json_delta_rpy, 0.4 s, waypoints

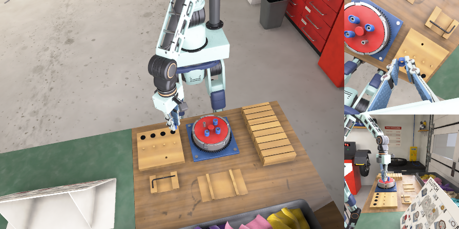R 456 -152 152, 0 0 -100, 71 -70 0, 18. Base. Camera 1024 -134 903, -63 -2 -77, 13 98 -13

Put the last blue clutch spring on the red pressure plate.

{"arm": {"position": {"x": -14.1, "y": 99.0, "z": 5.3}, "rotation": {"roll": 0.0, "pitch": 0.1, "yaw": 0.1}, "grip": 0.06}, "base": {"forward": 0.0, "left": -0.1, "turn_left": 0.0}}
